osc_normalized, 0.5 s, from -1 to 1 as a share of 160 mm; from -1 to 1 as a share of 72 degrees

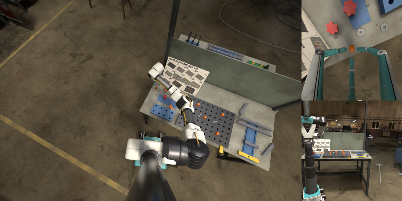R 645 8 914, 0 0 -100, -24 97 0, 38, tips 0 -25 199, 22 13 199, -22 12 199. Base. Camera 32 2 2039, 36 4 -93, 11 -99 0

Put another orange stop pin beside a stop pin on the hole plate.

[0.001, 0.000, -0.224, -0.006, 0.002, -0.001, 0.59, 0.000, -0.007, 0.009, 0.019, 0.006, 0.009, -0.019, 0.007, 0.009, 0.000, 0.000, 0.000]
